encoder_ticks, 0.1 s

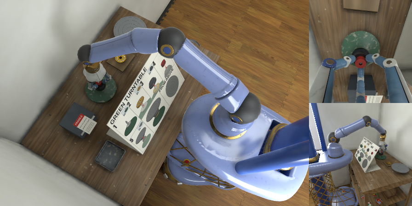R joints 7 62 30 69 -32 57 -125, 639 92 90, 0 0 -100, -88 48 0, 30, tips 0 -22 145, 21 11 146, -20 12 145. Torso joints 556. Base. Camera 228 406 1231, 12 -29 -95, -88 -48 4
2129,2748,2390,2831,1690,2700,626,30,0,-22,145,21,11,146,-20,12,145,556,0,0,2048

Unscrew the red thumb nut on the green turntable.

2099,2734,2332,2830,1750,2687,879,29,0,-23,145,20,11,146,-19,11,146,556,0,0,2048
